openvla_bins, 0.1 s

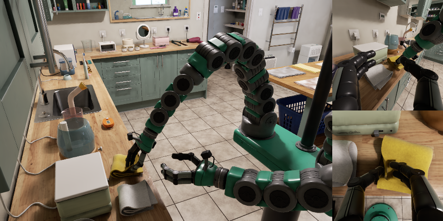R -140 226 974, -49 86 15, -41 -38 83, 14, tips 0 -16 145, 12 12 147, -12 18 146. L 15 166 754, -88 -17 44, 47 -40 79, 53, tips 0 36 145, 12 -34 147, -12 -34 147. Camera 1527, -1 -90 -44

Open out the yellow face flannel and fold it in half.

128 128 129 128 128 128 14 128 129 128 128 127 128 128 128 128 128 128 128 128 128 128 108 128 128 128 128 128 128 128 128 128
